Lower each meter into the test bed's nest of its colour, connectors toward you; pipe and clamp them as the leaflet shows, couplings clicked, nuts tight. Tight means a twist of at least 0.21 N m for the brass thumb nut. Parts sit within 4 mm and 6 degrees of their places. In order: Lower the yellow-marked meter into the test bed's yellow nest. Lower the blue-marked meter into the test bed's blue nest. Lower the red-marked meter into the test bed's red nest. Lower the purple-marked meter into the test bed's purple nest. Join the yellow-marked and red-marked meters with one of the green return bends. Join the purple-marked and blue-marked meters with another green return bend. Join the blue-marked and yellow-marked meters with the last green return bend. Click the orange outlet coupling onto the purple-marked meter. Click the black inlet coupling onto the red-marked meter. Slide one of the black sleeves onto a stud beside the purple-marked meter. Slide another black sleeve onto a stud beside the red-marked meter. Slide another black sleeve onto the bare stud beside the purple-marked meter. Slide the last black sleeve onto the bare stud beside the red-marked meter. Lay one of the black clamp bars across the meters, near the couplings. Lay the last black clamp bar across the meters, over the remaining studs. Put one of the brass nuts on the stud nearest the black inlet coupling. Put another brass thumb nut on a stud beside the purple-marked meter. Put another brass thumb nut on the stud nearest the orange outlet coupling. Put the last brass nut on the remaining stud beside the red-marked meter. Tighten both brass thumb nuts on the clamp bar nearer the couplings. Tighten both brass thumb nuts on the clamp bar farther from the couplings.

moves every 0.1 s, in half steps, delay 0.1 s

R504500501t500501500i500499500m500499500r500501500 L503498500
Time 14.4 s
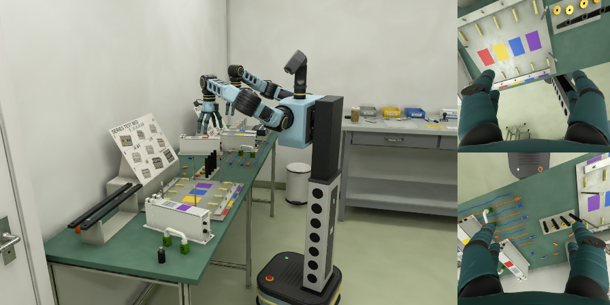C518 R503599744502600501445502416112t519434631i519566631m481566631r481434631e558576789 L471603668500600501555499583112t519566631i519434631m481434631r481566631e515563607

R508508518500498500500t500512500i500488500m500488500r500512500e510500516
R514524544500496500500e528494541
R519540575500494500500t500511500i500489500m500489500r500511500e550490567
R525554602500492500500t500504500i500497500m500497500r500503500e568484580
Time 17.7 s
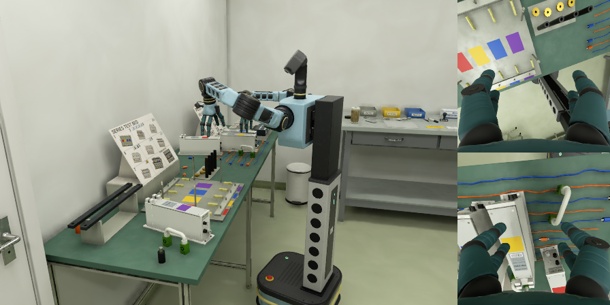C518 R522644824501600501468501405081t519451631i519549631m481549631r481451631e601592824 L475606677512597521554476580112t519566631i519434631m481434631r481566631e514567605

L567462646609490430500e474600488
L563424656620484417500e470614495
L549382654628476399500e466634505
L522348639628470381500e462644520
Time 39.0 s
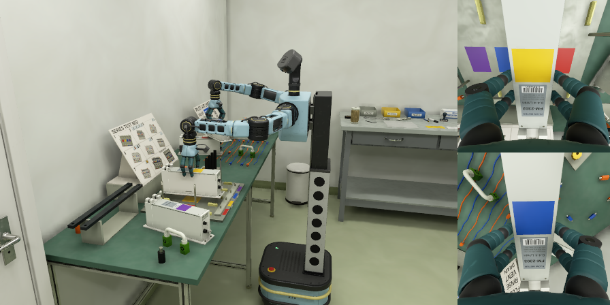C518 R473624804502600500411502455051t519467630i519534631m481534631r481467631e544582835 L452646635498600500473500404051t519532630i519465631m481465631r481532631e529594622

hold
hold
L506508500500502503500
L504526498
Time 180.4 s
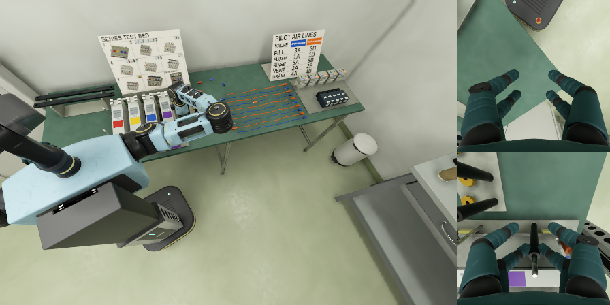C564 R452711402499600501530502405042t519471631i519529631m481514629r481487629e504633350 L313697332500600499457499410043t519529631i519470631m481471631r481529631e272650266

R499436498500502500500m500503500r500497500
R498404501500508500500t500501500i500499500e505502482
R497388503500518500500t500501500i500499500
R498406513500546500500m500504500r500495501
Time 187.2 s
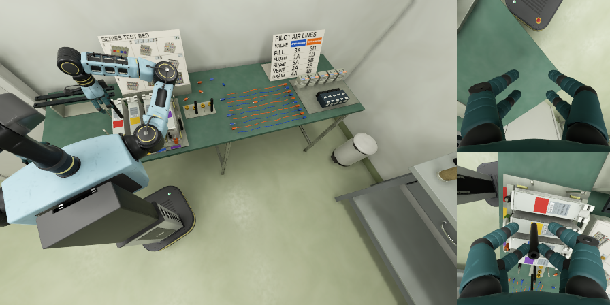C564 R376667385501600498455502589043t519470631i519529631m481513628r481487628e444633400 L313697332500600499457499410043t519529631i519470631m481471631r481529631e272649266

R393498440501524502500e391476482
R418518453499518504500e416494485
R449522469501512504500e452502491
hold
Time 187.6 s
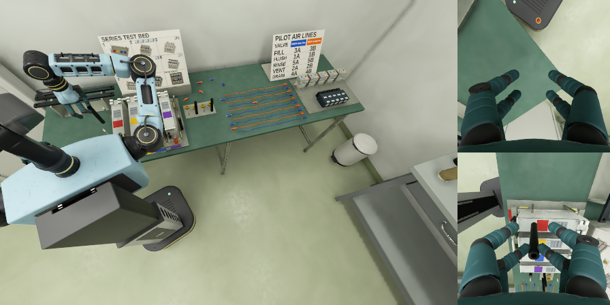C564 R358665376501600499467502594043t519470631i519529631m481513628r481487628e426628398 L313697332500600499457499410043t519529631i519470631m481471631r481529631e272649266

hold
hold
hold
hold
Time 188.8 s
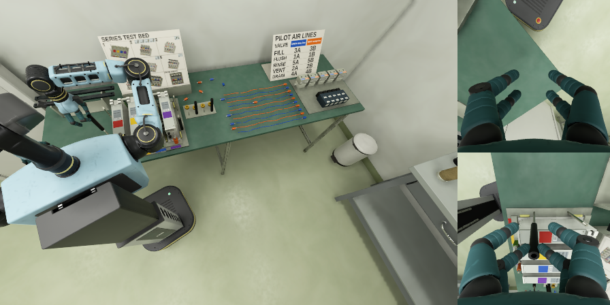C564 R354676373501600498470502595043t519470631i519529631m481513628r481487628e422631398 L313697332500600499457499410043t519529631i519470631m481471631r481529631e272649266

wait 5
R504498499
hold
hold
R504508501
R504518501
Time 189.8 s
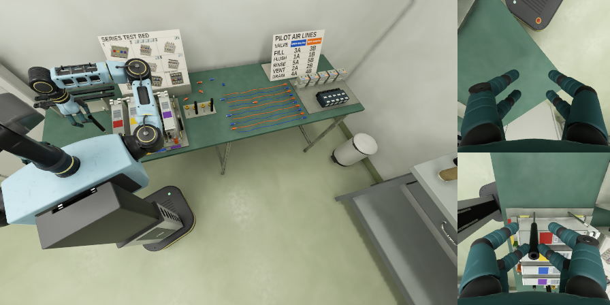C564 R354677373501600498470502595043t519470631i519529631m481513628r481487628e422632398 L313697332500600499457499410043t519529631i519470631m481471631r481529631e272649266

R504528501
R504532499
R504524499
hold
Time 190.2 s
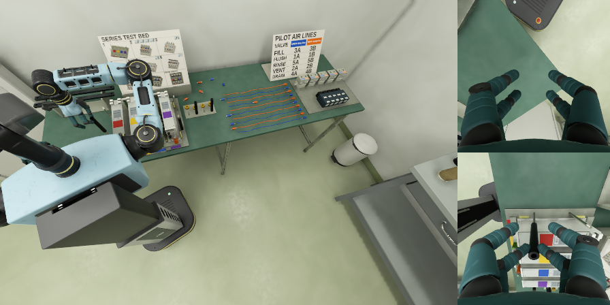C564 R354681373501600498470502595043t519470631i519529631m481513628r481487628e422634398 L313697332500600499457499410043t519529631i519470631m481471631r481529631e272649266

hold
hold
hold
R502518499
R502538499
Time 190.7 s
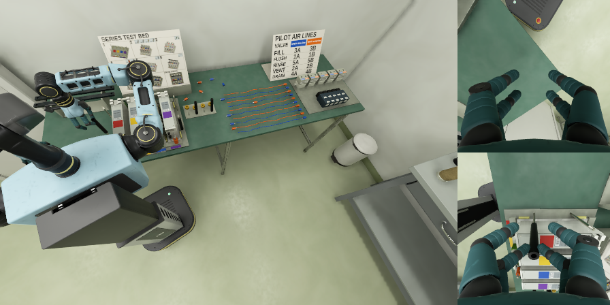C564 R355683373501600498470502595043t519470631i519529631m481513628r481487628e422635399 L313697332500600499457499410043t519529631i519470631m481471631r481529631e272649266

R502554499
R502560499e501522504
R502566499e501524504
R502574499e501528504
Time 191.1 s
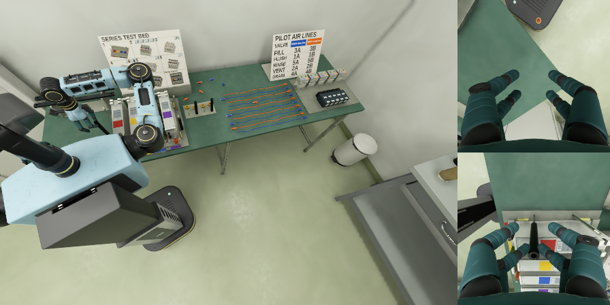C564 R354691373501600498470502595043t519470631i519529631m481513628r481487628e422639399 L313697332500600499457499410043t519529631i519470631m481471631r481529631e272649266

R502580499500500500500e497536503
R504586499e494538502
R504584499
R503578497
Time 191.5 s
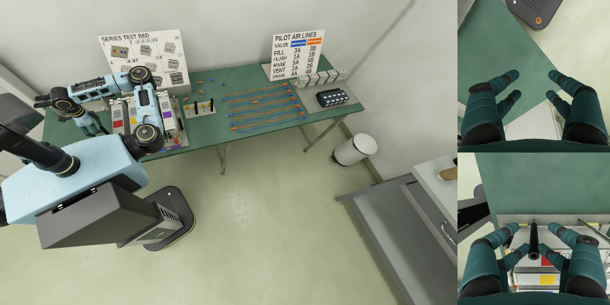C564 R354703373502600498470502595043t519470631i519529631m481513628r481487628e422644400 L313697332500600499457499410043t519529631i519470631m481471631r481529631e272649266

R503556497
hold
R504512499
hold
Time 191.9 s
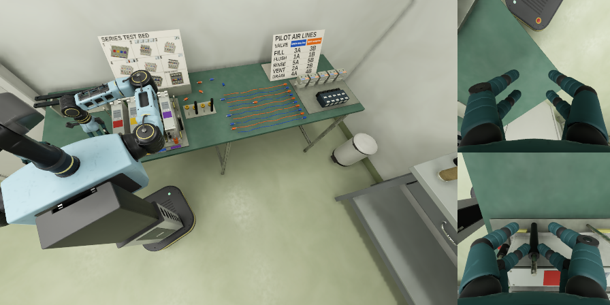C564 R354712373502600498470502595043t519470631i519529631m481513628r481487628e421647400 L313697332500600499457499410043t519529631i519470631m481471631r481529631e272649266

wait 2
Rm500493497r500507497
R504494499m500501500r500500501
R504466501t500498500i500502500m500502500r500498500
R511434503t500499500i500501500m500502500r500498500
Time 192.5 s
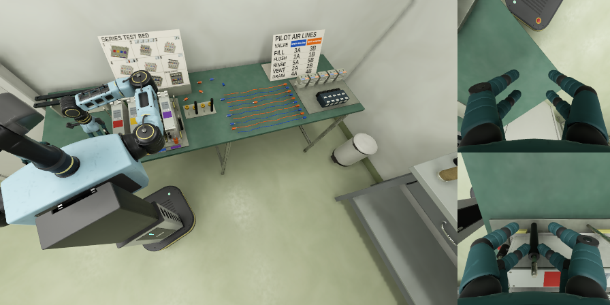C564 R354712373502600498470502595043t519470631i519529631m481514628r481486628e422647400 L313697332500600499457499410043t519529631i519470631m481471631r481529631e272649266

R529404512t500501500i500499500
R552392522t500501500
R584404538e590456509
R606428550m500504501r500496501
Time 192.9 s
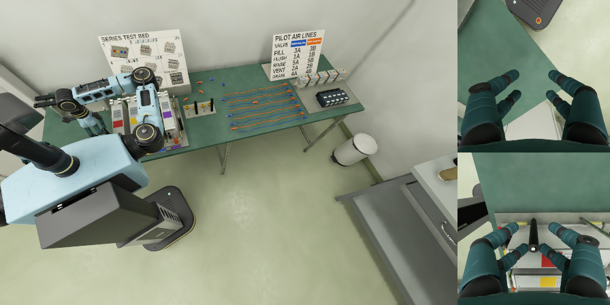C564 R357700375501600498470502595043t519470631i519529631m481516628r481484628e426643401 L313697332501600499457499410043t519529631i519470631m481471631r481529631e272649266

R624458560m500510502r500490502
R633482563m500511502r500488502
R638496566m500510502r500490502
R640506565499500498500
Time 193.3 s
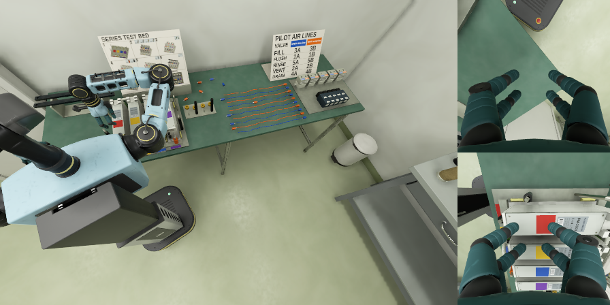C564 R377691385500600498470502595042t519470631i519529631m481524630r481476630e451640401 L313697332501600499457499410043t519529631i519470631m481471631r481529631e272649266

R637510564
R637512564
R637512564r500499500
R638512566r500499500
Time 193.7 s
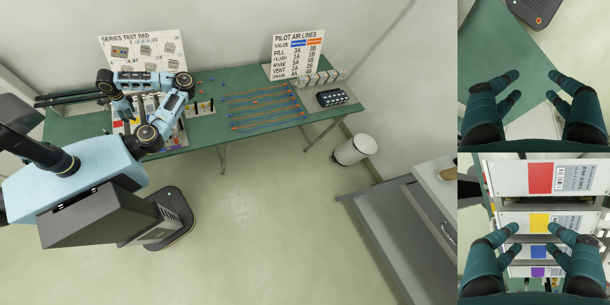C564 R398693395500600498470502595042t519470631i519529631m481528631r481472631e474644393 L313697332500600499457499410043t519529631i519470631m481471631r481529631e272649266

R638512566
R638512566500500500500
R637512564
R639512564
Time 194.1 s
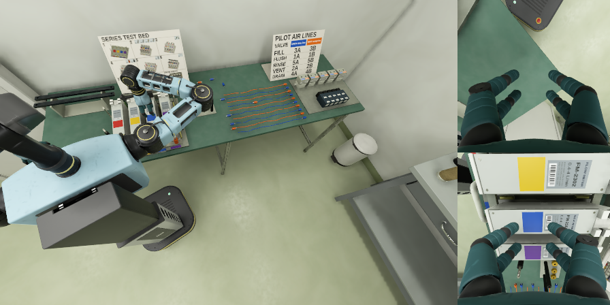C564 R419695406500600498470502595042t519470631i519529631m481528631r481471631e490647379 L314697332500600499457499410043t519529631i519470631m481471631r481529631e272649266

R639512564
R637512564e546512430
R637512564e536514439 Le502506501
R637512564
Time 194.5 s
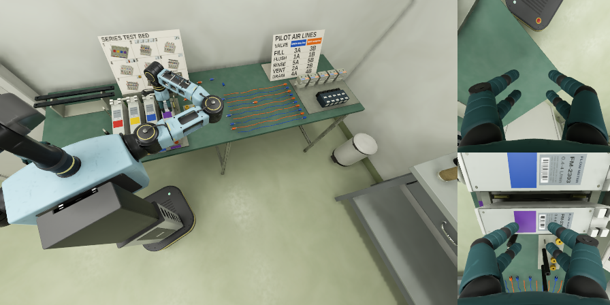C564 R439696416499600498470502595042t519470631i519529631m481528631r481471631e499648368 L314697332500600499457499410043t519529631i519470631m481471631r481529631e272650266

R637512564
R637512564
R637512564
R637512562
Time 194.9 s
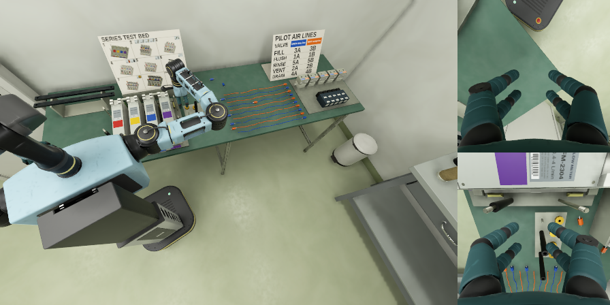C564 R460698426499600497470502595042t519470631i519529631m481528631r481471631e502649362 L314697332500600499457499410043t519529631i519470631m481471631r481529631e272650266

R637512562502500499500
R634512561e496504509 Le502500501
R623510558
R604508549
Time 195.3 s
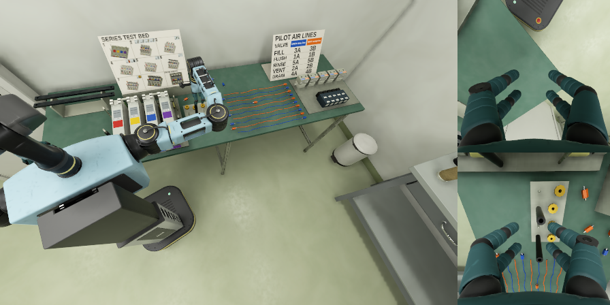C564 R481700436498600497470502595042t519470631i519529631m481528631r481471631e501649362 L314697332500600499457499410043t519529631i519470631m481471631r481529631e272650266

R570506532
R538502516
hold
hold
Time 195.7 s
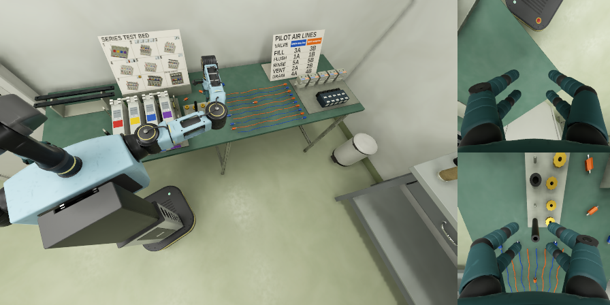C564 R492702441498600497470502595042t519470631i519529631m481528631r481471631e500649364 L314697332500600499457499410043t519529631i519470631m481471631r481529631e272650266

hold
R501498498
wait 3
R497498497
hold
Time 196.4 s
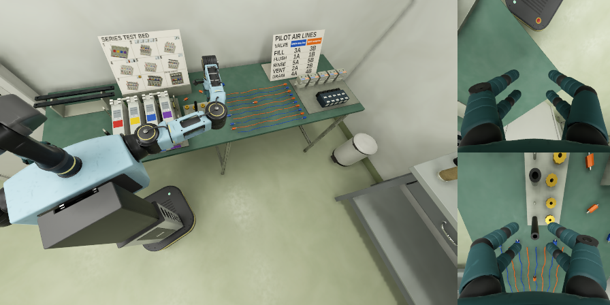C564 R492702442499600498470502595042t519470631i519529631m481528631r481471631e500649365 L314697332500600499457499410043t519529631i519470631m481471631r481529631e272650266

hold
hold
R498520499
R496542499
R496558499
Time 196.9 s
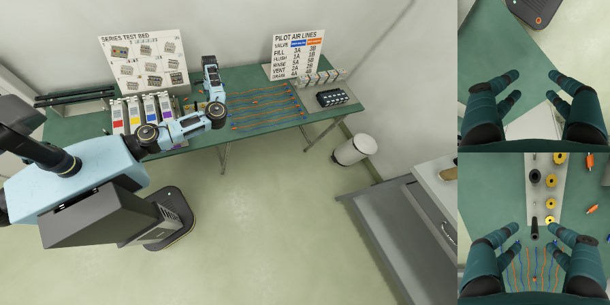C564 R492703442499600498470502595042t519470631i519529631m481528631r481471631e500649365 L314697332500600499457499410043t519529631i519470631m481471631r481529631e272650266

R498560499
R499542498
hold
R499508498
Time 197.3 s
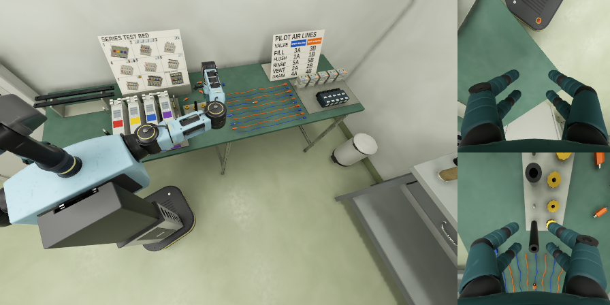C564 R491712442499600498470502595042t519470631i519529631m481528631r481471631e500649365 L314697332500600499457499410043t519529631i519470631m481471631r481529631e272650266

hold
hold
hold
Rm500491500r500508500
Rm500487499r500512500
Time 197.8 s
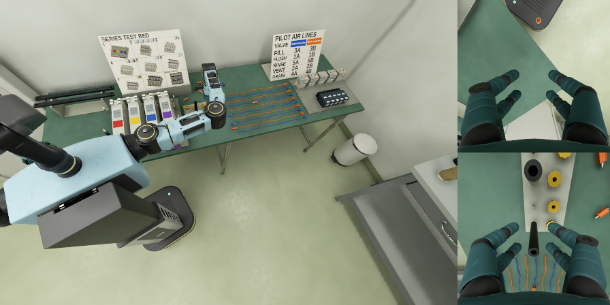C564 R491712442499600498470502595042t519470631i519529631m481528631r481471631e500649365 L314697332500600499457499410043t519529631i519470631m481471631r481529631e272650266

Rm500482495r500518495
Rm500483494r500517494
Rm500483493r500517493
Rm500484493r500516493
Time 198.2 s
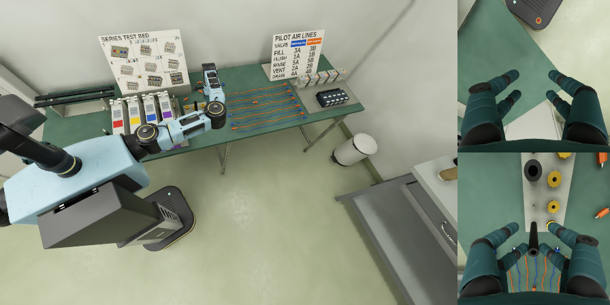C564 R491712442499600498470502595042t519470631i519529631m481515628r481485629e500649365 L314697332500600499457499410043t519529631i519470631m481471631r481529631e272650266

Rr500516493
hold
hold
R499464496
R495432497500494500500
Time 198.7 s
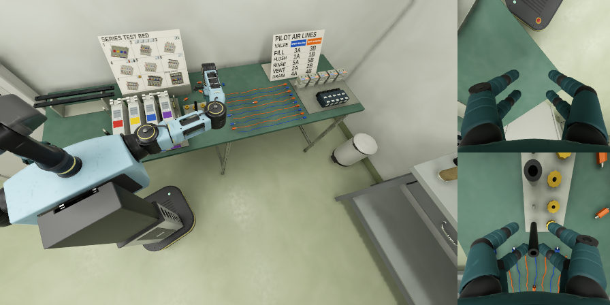C564 R491712442499600498470502595042t519470631i519529631m481514628r481485629e500649365 L314697332500600499457499410043t519529631i519470631m481471631r481529631e272650266

R480412495500466500500
R463412494500432500500
R448428492500406500500
R440440495500392500500
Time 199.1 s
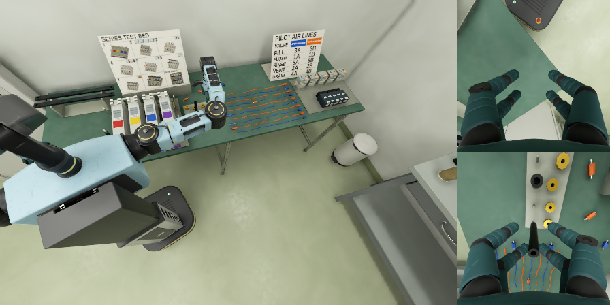C564 R488700442500600498452501587042t519470631i519529631m481514628r481485629e500648365 L314697332500600499457499410043t519529631i519470631m481471631r481529631e272650266

R436450494500386500500
R436452494500384500500
R436454494500384500500
R438454493500384500500
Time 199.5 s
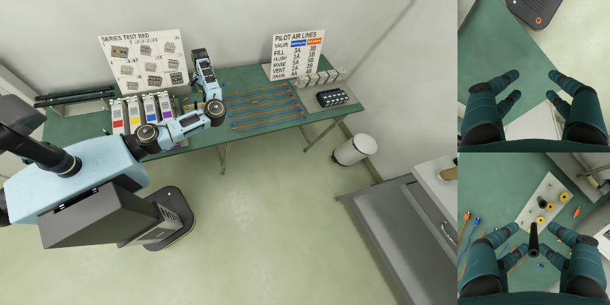C564 R478693443501600499414501551042t519470631i519529631m481514628r481485629e499648367 L314697332500600499457499410043t519529631i519470631m481471631r481529631e271650266

R436454494500384500500
R438454493500384500500
R436452494500386500500
R438454493500386500500
